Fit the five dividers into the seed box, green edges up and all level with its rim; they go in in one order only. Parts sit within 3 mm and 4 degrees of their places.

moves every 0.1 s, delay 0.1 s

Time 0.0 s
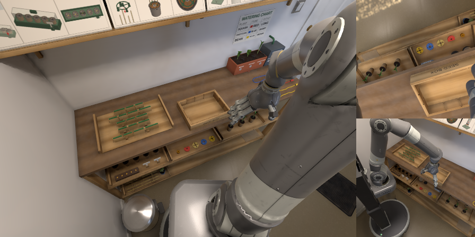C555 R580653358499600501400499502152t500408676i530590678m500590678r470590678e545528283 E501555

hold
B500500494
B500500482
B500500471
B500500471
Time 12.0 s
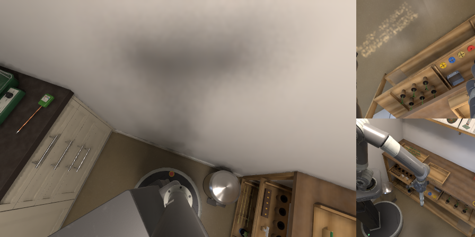C569 R490649083501600500586499550152t500408676i530590678m500590678r470590678e481524165 E650569

B500500424
B500500425
B500500427
B500500432
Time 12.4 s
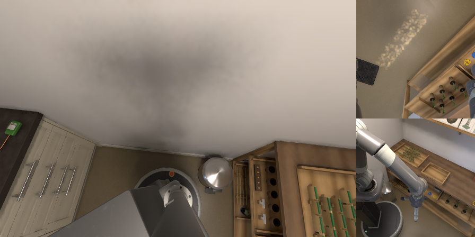C569 R490649083501600500586499550152t500408676i530590678m500590678r470590678e482524165 E650569

B500500438
B500500445
B500500454
B500500464
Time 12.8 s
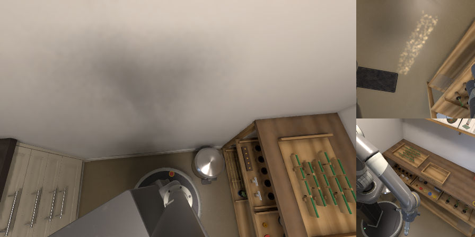C569 R491649083501600500586499550152t500408676i530590678m500590678r470590678e481524165 E650569

B500500475
R501500501 B500500486
R502500501
hold
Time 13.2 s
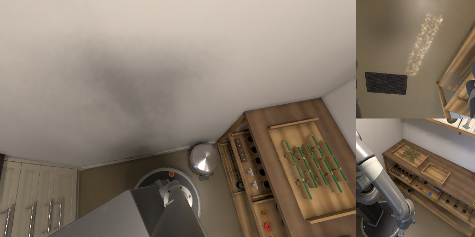C569 R491649083501600500586499550152t500408676i530590678m500590678r470590678e482524165 E650569

hold
hold
hold
B503500504
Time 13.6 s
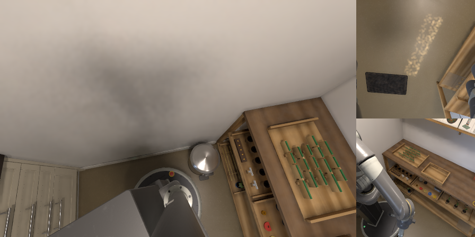C569 R491649083501600500586499550152t500408676i530590678m500590678r470590678e482524165 E650569

B509500513
B516500523
R502501499 B522501533
B529501542
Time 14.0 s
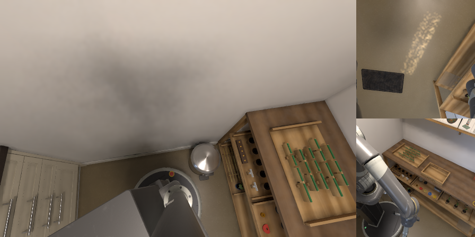C569 R491649084501600500586499550152t500408676i530590678m500590678r470590678e481524166 E650569

B534502549
R501500499 B539502557
B544502563
R501500500 B547503568
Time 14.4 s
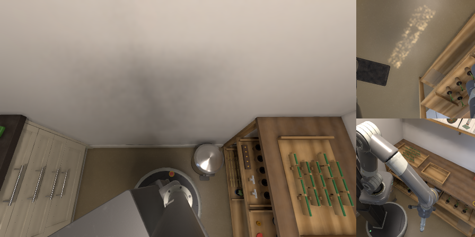C569 R491649083501600500586499550152t500408676i530590678m500590678r470590678e482524165 E650569

B550504574
B552504576
R501500500 B553504576
B554504576
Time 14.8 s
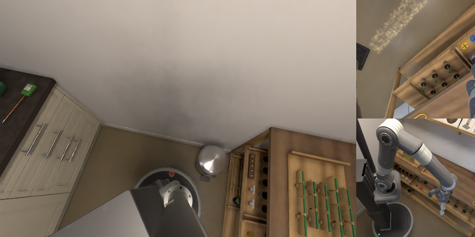C569 R491649084501600500586499550152t500408676i530590678m500590678r470590678e482524165 E650569

B553504576
B551504574
B549503570
B546503565
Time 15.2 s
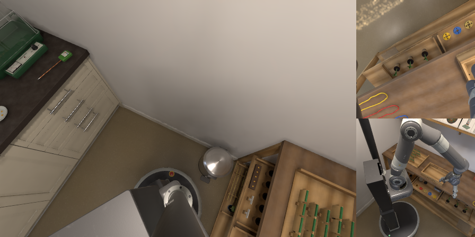C569 R491649084501600500586499550152t500408676i530590678m500590678r470590678e482524165 E650569

B541503561
B537502554
B532502544
B526502537
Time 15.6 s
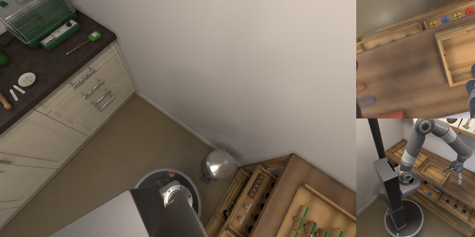C569 R491649084501600500586499550152t500408676i530590678m500590678r470590678e482524165 E650569

B519501528
R498499501 B513501517
B506501509
hold
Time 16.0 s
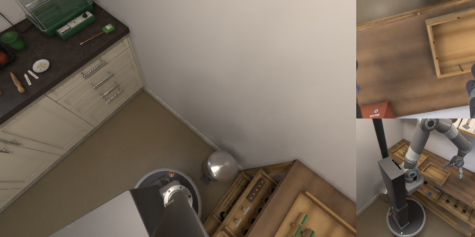C569 R491649084501600500586499550152t500408676i530590678m500590678r470590678e482524165 E650569

hold
hold
hold
hold
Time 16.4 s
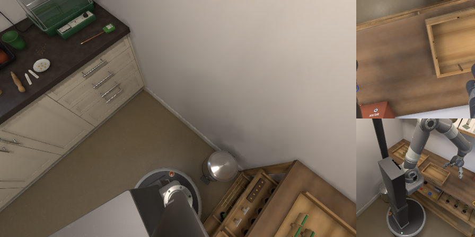C569 R491649083501600500586499550152t500408676i530590678m500590678r470590678e482524165 E650569

hold
B500500500
E494500
E479499
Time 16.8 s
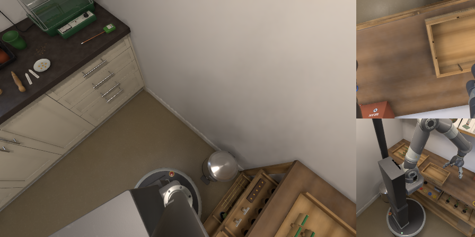C569 R493649083501600500586499552152t500408676i530590678m500590678r470590678e483524165 E649569

E457497
E432495
E408493
E385491
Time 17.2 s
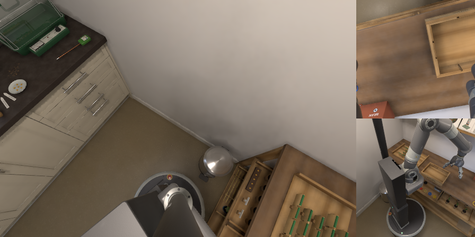C568 R530649087501600500570499571152t500408676i530590678m500590678r470590678e501524164 E635568

E366490
E349489
E337488
E329487
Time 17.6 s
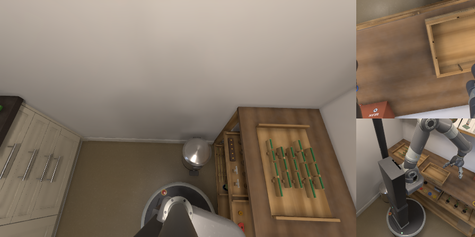C565 R620650147501600501505499600152t500408676i530590678m500590678r470590678e547525184 E593565

E325487
E325487
E329487
E338488
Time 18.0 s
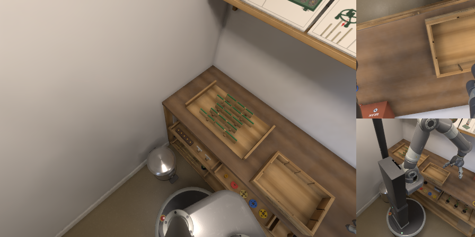C562 R647651243500600501441499581152t500408676i530590678m500590678r470590678e567526226 E554562

E351489
E368490
E387492
E410493
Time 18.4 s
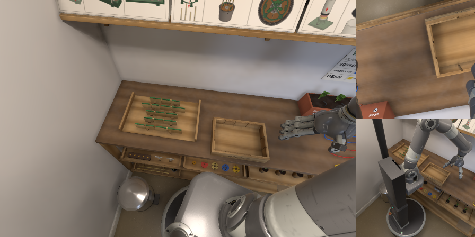C559 R614652328500600501405499532152t500408676i530590678m500590678r470590678e558527267 E519559

E435495
E461497
hold
hold
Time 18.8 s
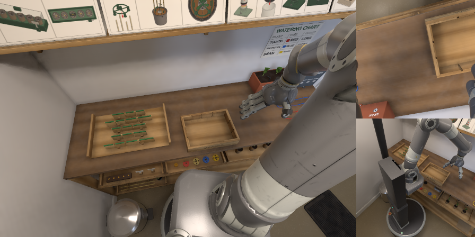C558 R589652352499600501400499510152t500408676i530590678m500590678r470590678e549527280 E505558

hold
hold
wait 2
R495501500500501500500
R489502499500502500500
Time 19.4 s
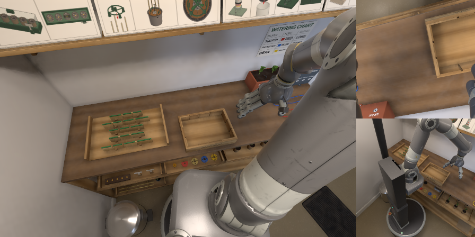C558 R588652352499600501400499509152t500408676i530590678m500590678r470590678e548527280 E505558

R483503499500504500500t500504502i500498501m500498501r500498501
R479504498500505500500t500502500i500498500m500498500r500498500
R472505497500506500500t500505502i500497501m500497501r500497501
R467505497500507500500t500501499i500498499m500498499r500498499
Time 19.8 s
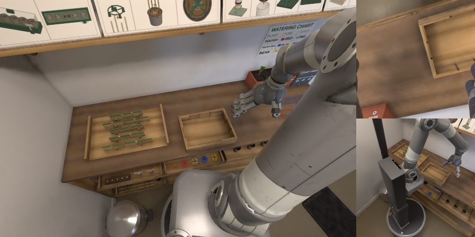C558 R580654352500600501401499516152t500410677i530588679m500588679r470588679e545526278 E505558

R462506498500508500500t500504502i500498501m500498501r500498501
R460507499500509500500t500500498i500499499m500499499r500499499
R460507498500509501500t500503501i500498501m500498501r500498501
R461507496500508501500t500499498i500499499m500499499r500499499
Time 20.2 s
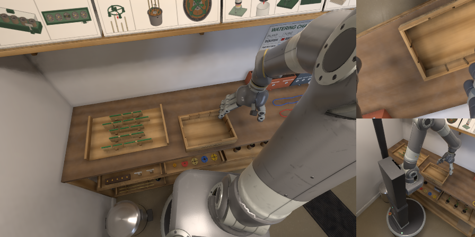C558 R563657351500600501404500529149t500413677i530586679m500586679r470586679e542526275 E505558

R461508496500508501500t500502500i500499500m500499500r500499500
R461508497500509501500t500507502i500496501m500496501r500496501
R462507498500508500500t500501500i500500499m500500499r500500499
R464505498500507500500t500505501i500497500m500497500r500497500
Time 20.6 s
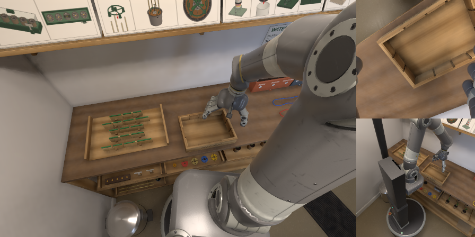C558 R545660349500600501409500541144t500416678i530583679m500583679r470583679e539525275 E505558

R469504498500506501500t500499499i500501499m500501499r500501499
R475504499500505501500t500505501i500498501m500498501r500498501
R482504500500504501500t500498499i500500499m500500499r500500499
R487503500500502501500t500502500i500497500m500497500r500497500
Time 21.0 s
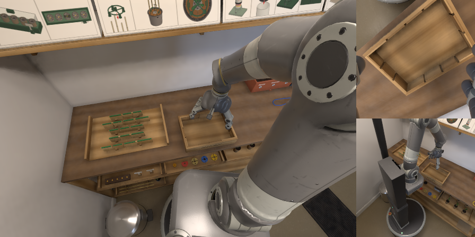C558 R533662349500600501413500550140t500419678i530582679m500582679r470582679e538526276 E505558

R493501500t500498499i500501500m500501500r500501500
Rt500497499i500501500m500501500r500501500
hold
Rt500498499
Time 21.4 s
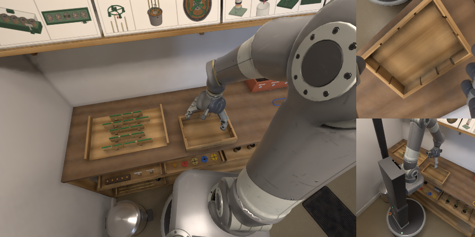C558 R530663349500600501414499551142t500417677i530582679m500582679r470582679e537526277 E505558

R499500500500501500500t500501499i500499500m500499500r500499500
R495501500500502500500t500504500
R490502501500504500500t500503500i500498500m500498500r500498500
R484503502500506500500t500504501
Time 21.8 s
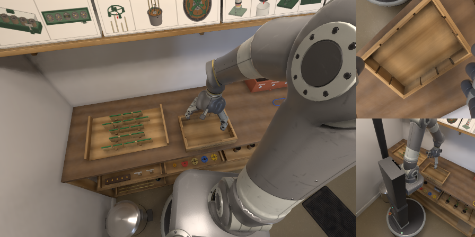C558 R528663349500600501415499553139t500418676i530581679m500581679r470581679e537526278 E505558

R479505502500507500500t500512502i500494501m500494501r500494501
R473508503500509500500t500501500i500500499m500500499r500500499
R468509505500511500500t500506501i500496501m500496501r500496501
R464509506501513500500t500496498i500499499m500499499r500499499
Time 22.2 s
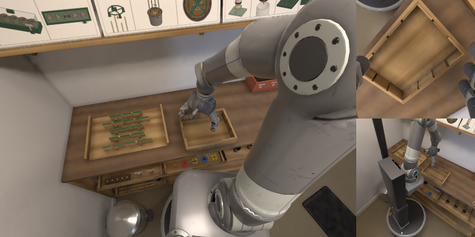C558 R518666350500600501423500563130t500424678i530578679m500578679r470578679e534527283 E505558

R463510505501514500500t500500499i500499500m500499500r500499500
R463510504500514501500t500511501i500493501m500493501r500493501
R463510503500513501500t500502499i500496499m500496499r500496499
R464509502501512501500t500501499i500497499m500497499r500497499
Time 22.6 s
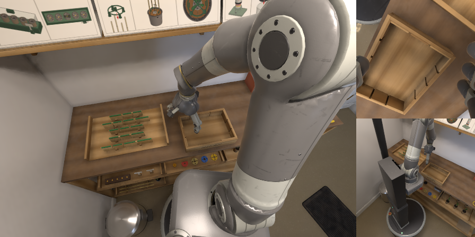C558 R502670352501600501438500579122t500428677i530573679m500573679r470573679e529530291 E505558

R466507501501512501500t500498498i500498499m500498499r500498499
R472505501500510500500t500500499i500497500m500497500r500497500
R479504501500508500500t500502500i500495500m500495500r500495500
R485504501500506501500t500504500
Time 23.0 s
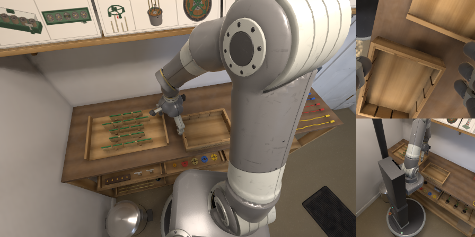C558 R488673353501600501452500588119t500428676i530570678m500570678r470570678e523533295 E505558

R489503500500504501500t500506501
R494501501t500502500
R498500501t500504500i500496500m500496500r500496500
Rt500511501i500493501m500493501r500493501
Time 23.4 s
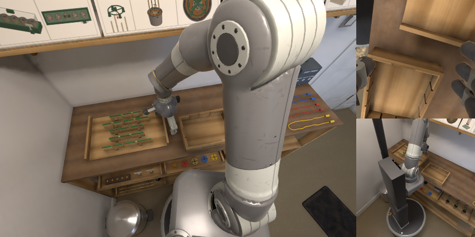C558 R484674353501600501457500590112t500431676i530567678m500567678r470567678e521533297 E505558

Rt500499499i500501500m500501500r500501500
Rt500500499i500499500m500500499r500500499
R497500500500501500500t500498500i500499500m500499500r500499500
R493500501t500501500m500497500r500497500
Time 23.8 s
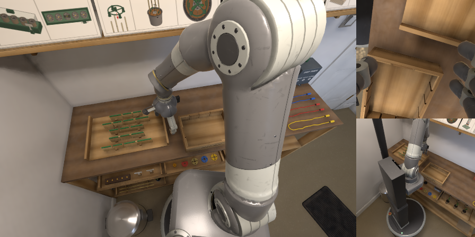C558 R483674353501600501457500590107t500434676i530564678m500564678r470564678e521533297 E505558

R488501501500501500500t500505500i500498500m500497500r500497500
R485502501500502500500t500513500i500494500m500493500r500493500
R482504502500502500500t500504500i500496500m500496500r500496500
R480506503500502500500t500501500i500496500m500495500r500495500
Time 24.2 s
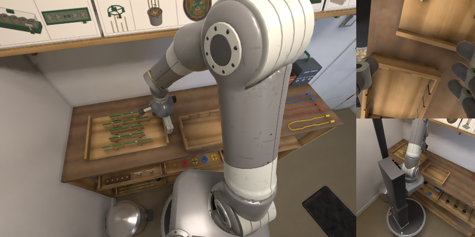C558 R478675354501600501460500591094t500441676i530559678m500558678r470558678e518535299 E505558

R477506505501503500500t500499500i500496500m500497500r500497500
R476506505501503500500t500501500i500496500m500495500r500495500
R475506504500503501500t500503500i500495500m500495500r500495500
R475507503500503501500t500507500i500495500m500495500r500495500
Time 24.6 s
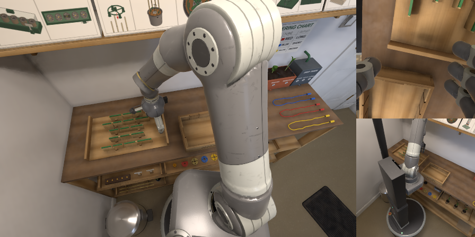C558 R467678355501600501463500593090t500441676i530555678m500554678r470554678e512539303 E505558

R475508504t500504500i500495500m500495500r500495500
R476509505500502500500t500507500i500495500m500495500r500495500
R476510504500503500500t500504500i500495500m500495500r500495500
R476510504501503501500t500508500i500495500m500495500r500495500
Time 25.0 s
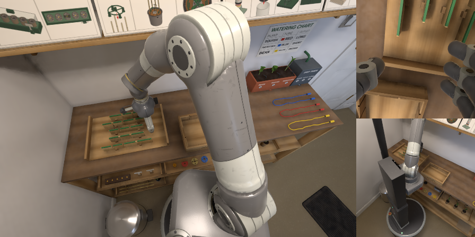C558 R456682357501600500467500594078t500447676i530549678m500548678r470548678e504544308 E505558

R477509503501502501500t500504500i500495500m500495500r500495500
R478509502500502500500t500508500i500495500m500495500r500495500
R478509502500503500500t500505500i500495500m500495500r500495500
R477510502t500505500i500495500m500495500r500495500
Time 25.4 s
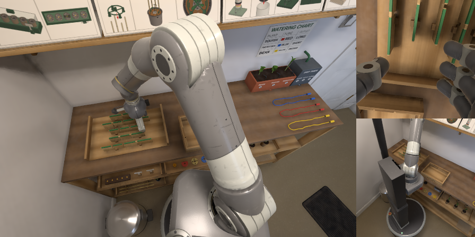C558 R446686359501600500471500596066t500453676i530543678m500543678r470543678e497550310 E505558

R476510503501502501500t500505500i500495500m500495500r500495500
R475511503501502501500t500505500i500495500m500495500r500495500
R477512504500502500500t500505500i500495500m500495500r500495500
R479513504500502500500t500506500i500494500m500495500r500495500
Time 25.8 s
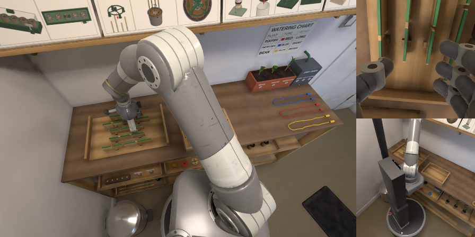C558 R434692360501600500474500597054t500459676i530537678m500536678r470536678e490557313 E505558

R482512503500502501500t500506500i500494500m500495500r500495500
R484512502501502501500t500506500i500494500m500495500r500495500
R486510501t500506500i500494500m500495500r500495500
R488509501t500506500i500494500m500495500r500495500
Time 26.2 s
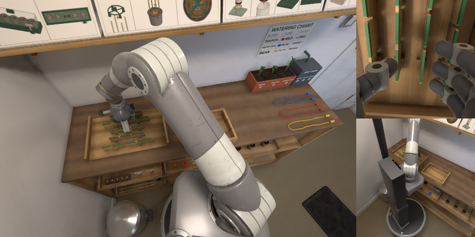C558 R427697361501600501477500597043t500465676i530531678m500531678r470531678e484563315 E505558

R490507501t500506500i500494500m500495500r500495500
R494506500500501500500t500506500i500495500m500495500r500495500
R497503500t500506498i500497499m500498499r500498499
Rt500512496i500493498m500494498r500494498
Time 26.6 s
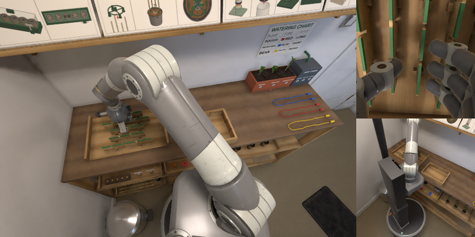C558 R423700361501600501478500598030t500472676i530524678m500525678r470525678e481566315 E505558

Rt500504499i500498500m500499500r500499500
Rt500507498i500496499m500497500r500497500
Rt500499502i500500501m500499501r500499501
R500502501501500501500t500500501i500499500m500500501r500500501
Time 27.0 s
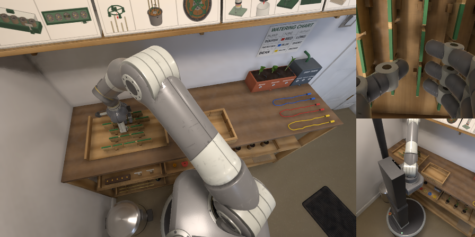C558 R423700361501600501478499598019t500480674i530520677m500522677r470522677e482566315 E505558

R499504502502500501500t500497502i500501501
R500505502503500501500t500499500m500499500r500499500
R500505502t500508497i500495498m500495498r500495498
R500505502502501501500t500503500i500497500m500495500r500495500
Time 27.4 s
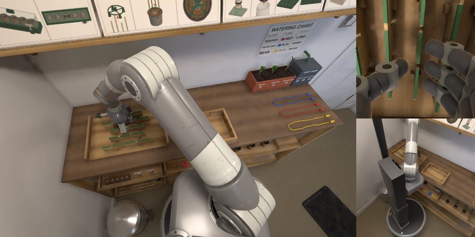C558 R423702362500600504478496598019t500479675i530520678m500521678r470521678e481566315 E505558

R500505502503501501500t500506498i500496499m500497499r500497499
R500504501t500498502i500500501m500499501r500499501
R500504500t500504499i500498499m500498499r500498499
R500505501501500500500t500511496i500494498m500494498r500494498
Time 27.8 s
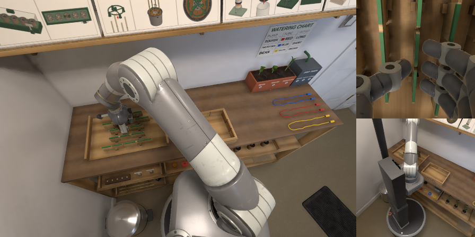C558 R423704363499600507479493598013t500482675i530517677m500518677r470518677e480567315 E505558

R500505501t500501500i500499500m500499500r500499500
R500505500t500495502i500502501m500502501r500502501
R500505500m500503502r500503502
R500505501
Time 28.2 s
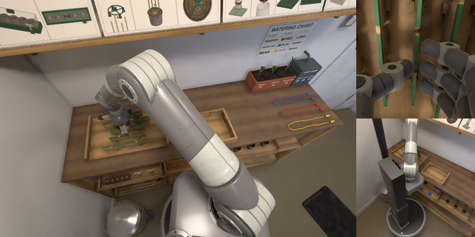C558 R423706363499600507479493597011t500483675i530516677m500517678r470517678e479568315 E505558

R500505500i500501501
R501505500
R501505500
R500505501
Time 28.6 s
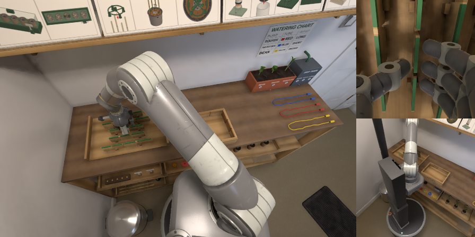C558 R423709363499600507479493598014t500481675i530518678m500518678r470518678e478570315 E505558

R500506500
R500506500
R501505500
hold
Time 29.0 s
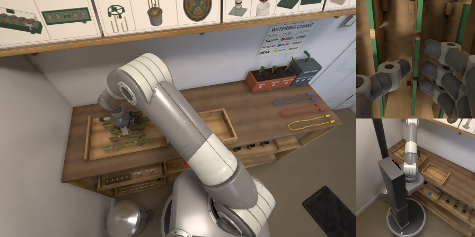C558 R423711364499600507479493597014t500481675i530518678m500518678r470518678e477571316 E505558

hold
hold
Rt500504501i500494500m500495500r500495500
hold
Rt500505500i500494500m500494500r500494500
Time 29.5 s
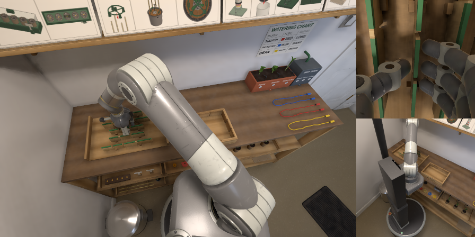C558 R423711364499600507479493597009t500483676i530514678m500515678r470515678e477571316 E505558

Rt500506500i500494500m500494500r500494500
Rt500506500i500494500m500494500r500494500
Rt500503499i500498499m500498499r500498499
Rt500510495i500495497m500495497r500495497
